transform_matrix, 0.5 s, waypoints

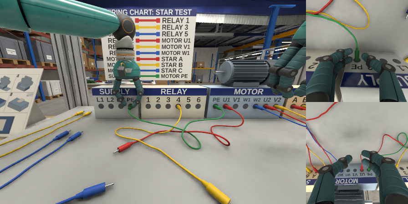R 441 -310 149, 22 -1 -97, 0 100 0, 22, tips 0 -20 146, 12 19 147, -12 19 147. L 594 88 79, 9 0 -100, 2 100 0, 21, tips 0 19 145, 12 -18 147, -12 -18 146. Base. Head 0 15. Camera 199 0 184, 97 0 -26, 0 -100 0
right matrix: -0.975 0.004 0.224 0.441 0.003 1.000 -0.006 -0.310 -0.224 -0.005 -0.975 0.149; gripper: 0.022; thumb: 0.000 -0.020 0.146; index: 0.012 0.019 0.147; middle: -0.012 0.019 0.147
left matrix: -0.995 0.017 0.095 0.594 0.018 1.000 0.000 0.088 -0.095 0.002 -0.996 0.079; gripper: 0.021; thumb: 0.000 0.019 0.145; index: 0.012 -0.018 0.147; middle: -0.012 -0.018 0.146
base: 0.000 0.000 0.000
head: 0.000 0.258

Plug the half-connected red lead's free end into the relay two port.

right matrix: -0.976 0.003 0.219 0.440 0.002 1.000 -0.005 -0.310 -0.219 -0.004 -0.976 0.149; gripper: 0.023; thumb: 0.000 -0.021 0.146; index: 0.012 0.020 0.147; middle: -0.012 0.020 0.147
left matrix: -0.721 -0.691 0.047 0.544 -0.690 0.723 0.044 0.083 -0.064 0.000 -0.998 0.093; gripper: 0.022; thumb: 0.000 0.021 0.146
